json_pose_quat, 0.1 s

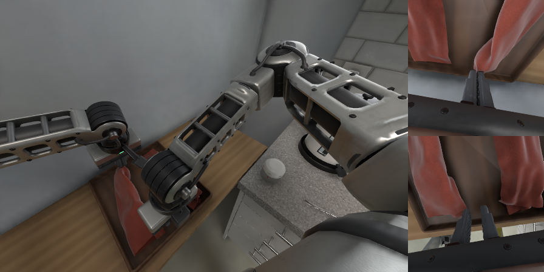R 263 0 39, 8 12 -99, 40 -91 -8, 18. L 465 104 61, 27 21 -94, -39 92 9, 2. Base. Head -22 45. Camera 115 -30 449, 66 -27 -71, -37 -93 0
{"right": {"position": [0.263, 0.000, 0.039], "rotation": [0.050, -0.977, -0.200, -0.051], "gripper": 0.018}, "left": {"position": [0.465, 0.104, 0.061], "rotation": [0.157, -0.190, 0.966, 0.078], "gripper": 0.002}, "base": [0.000, 0.000, 0.000], "head": [-0.384, 0.785]}

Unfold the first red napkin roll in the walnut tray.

{"right": {"position": [0.263, 0.002, 0.039]}, "head": [-0.383, 0.785]}
